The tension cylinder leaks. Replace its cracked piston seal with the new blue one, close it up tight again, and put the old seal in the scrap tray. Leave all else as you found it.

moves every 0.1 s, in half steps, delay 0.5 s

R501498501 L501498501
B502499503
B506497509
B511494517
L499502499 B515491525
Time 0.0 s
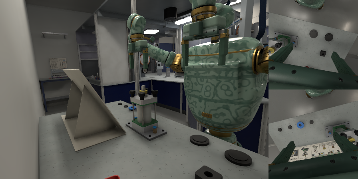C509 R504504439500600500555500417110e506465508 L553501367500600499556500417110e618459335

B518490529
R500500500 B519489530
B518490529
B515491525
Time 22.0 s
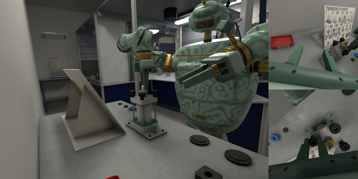C509 R509527403500600500543500410022e486468472 L531511349410542509510500600056e647507321

hold
R501498501
R501498501500510500500
R501498501500550500500
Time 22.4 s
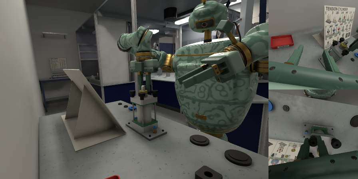C509 R509527403500600499583500445022e487467472 L531511349410542509510500600056e647507321

R501500501501596499500
R501500501500618497500e500500503
R500498500499624499500
R501498501500626500500
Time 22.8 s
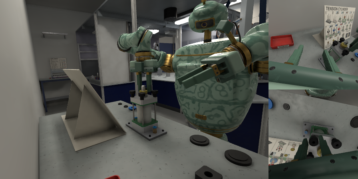C509 R508527403500600499583500444031e487467472 L531511349410542509510500600056e647507321

R501498501501624499500
R501500501500624497500
R500500500499624499500
R500500500500626500500
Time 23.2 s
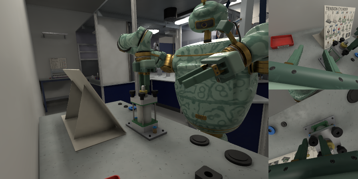C509 R508527403500600499531499405031e487468472 L531511349410542509510500600056e647508321

R501498501501626499500
R503498500500624497500
R500498500499624499500
R501500501500624500500
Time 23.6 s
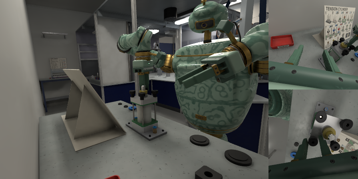C509 R509527403500600499445499416031e486469472 L531511349410542509510500600056e647508321

R501500501501622499500
R501500501501624499500
R500498500501624499500
R500500500500624500500
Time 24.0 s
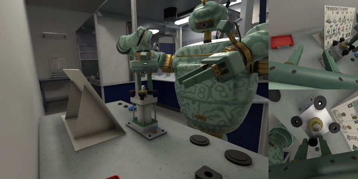C509 R509527403500600499400500503031e485471472 L531511349410542509510500600056e647508321

R501500501500626500500
R501498501500624500500
R501498501500622497500
R500500500500622497500
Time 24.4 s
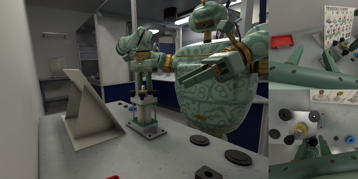C509 R509527403500600499439501579031e484474471 L531511349410542509510500600056e647508321

R501500501500624497500
R500498500501624499500
R501498501501620499500
R501500501501600499500
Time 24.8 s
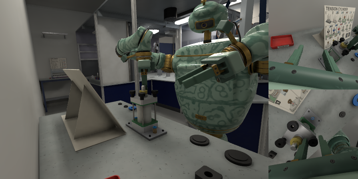C509 R509527403500600499525501597031e483477471 L531511349410542509510500600056e647508321

R501500501500574500469
R501500501500540500500
R500500500500514500500
hold
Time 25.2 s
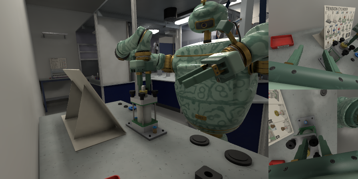C509 R508527403500600499586501551031e482480470 L531511349410542509510500600056e647508321

R500500500
hold
hold
R500500500500452500500
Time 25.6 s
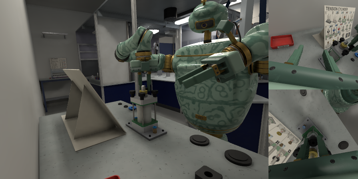C509 R509527403500600499600501508023e482482470 L531511349410542509510500600056e647508321

R500500500499404501500
R500500500499380501500
R500500500499380501500
R500500500499378501500
R500500500499380501500
R500500500497378503500
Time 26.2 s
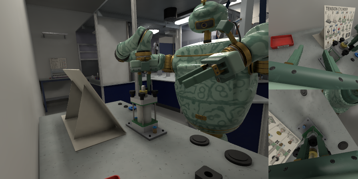C509 R509527403500600499596500529022e482481470 L531511349410542509510500600056e647508321

R500500500497380503500
R500500500497380503500
R500500500497380503500
R500500500497378503500
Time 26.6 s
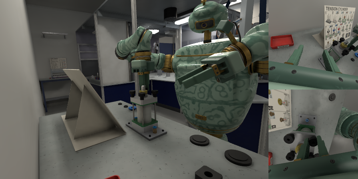C509 R509527403501600500539500592022e483477470 L531511349410542509510500600056e647508321

R499500501497378503500
R499500501499380501500
R499500501499382501500
R499500501499380501500
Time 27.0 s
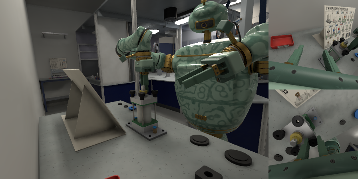C509 R509527403500600500456500590022e484474471 L531511349410542509510500600056e647508321

R499500501499380501500
R499500501499380501500
R499500501499380501500
R499500501499380501500
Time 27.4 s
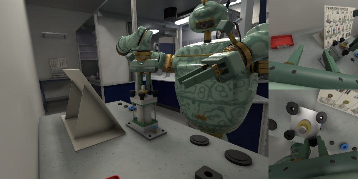C509 R509527403500600500403500525022e485472471 L531511349410542509510500600056e647508321

R499500501497380503500
R499500501497378503500
R499500501499380501500
R499500501499382501500e506486503
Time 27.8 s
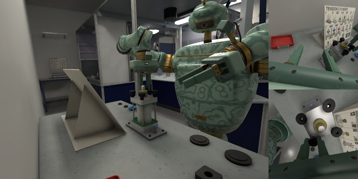C509 R509527403500600500419500442022e486470471 L531511349410542509510500600056e647508321

R497500500497380503500
R497500500497380503500
R497500500497388503500
R497500500499428501500
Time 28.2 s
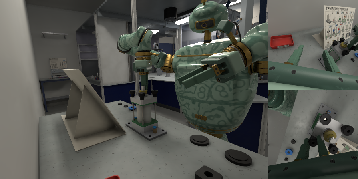C509 R509527403500600499481499402022e486469472 L531511349410542509510500600056e647508321

R497500500499470501510
R497500500499496501509
hold
hold
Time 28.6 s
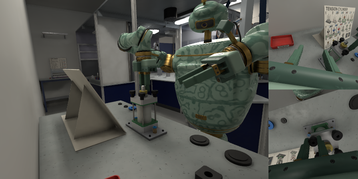C509 R509527403500600499570499428022e487467472 L531511349410542509510500600056e647508321

R503498500500508500500
R501498501500546500500
R501498501500588500500
R501500501499610499500
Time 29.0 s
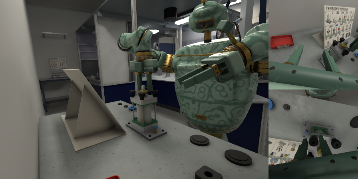C509 R508527403500600499584500445031e487467472 L531511349410542509510500600056e647508321

R501500501500614497500
R500500500500616497500
R500498500501616499500
R500498500500616500500
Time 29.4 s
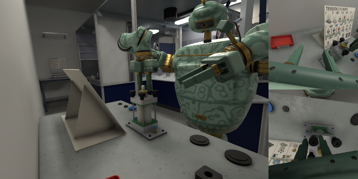C509 R508527403500600499570500428031e487467472 L531511349410542509510500600056e647508321

R501500501500616500500
R501500501499616499500
R501500501500616497500
R501498501501614499500
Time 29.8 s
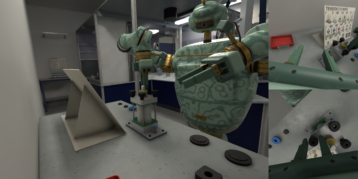C509 R509527403500600499505499400031e486468472 L531511349410542509510500600056e647508321

R501498501501614499500
R500498500500616500500
R500500500500616500500e499504499
R501500501500614500500
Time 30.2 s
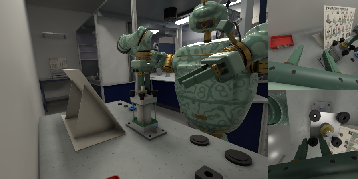C509 R509527403500600499429499429031e486470472 L531511349410542509510500600056e647508321

R501500501499616499500
R501500501500616497500
R500500500501616499500
R500498500501616499500
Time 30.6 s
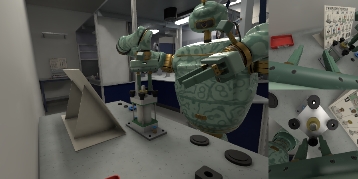C509 R508527403500600499401500515031e485472471 L531511349410542509510500600056e647508321

R501498501500612500500
R501500501500594500500
R501500501500568500469
R500500500501538499500
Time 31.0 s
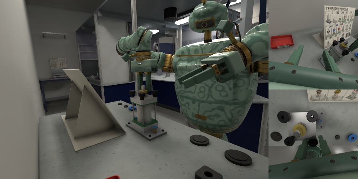C509 R509527403500600499436501577031e484474471 L531511349410542509510500600056e647507321

R501498501
hold
hold
hold
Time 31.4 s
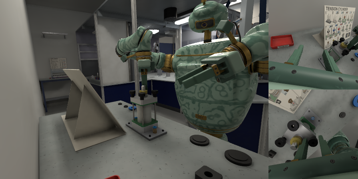C509 R509527403499600499508501600031e483476471 L531511349410542509510500600056e647507321

hold
R501498501500500500500
hold
R501496501
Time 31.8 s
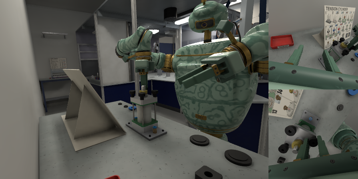C509 R509527403500600499525501597024e483477471 L531511349410542509510500600056e647507321

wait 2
R501496501500452500500
R501496501499404501500
R501496501499382501500
R501496501499380501500
R503496503499378501500
R503496503499378501500
R503496503499378501500
R501496504499382501500
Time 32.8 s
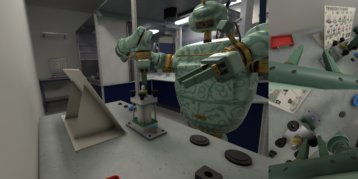C509 R509527403500600499481501598024e484475471 L531511349410542509510500600056e647507321

R501496504499380501500
R500496503499380501500
R500496503499378501500
R500496503497378503500
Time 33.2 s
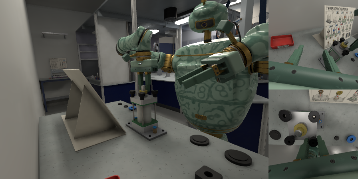C509 R509527403500600500413500549024e485472471 L531511348410542509510500600056e647507321

R498496504497378503500
R498496504500380503500
R498496504500382503500
R497496503498380504500
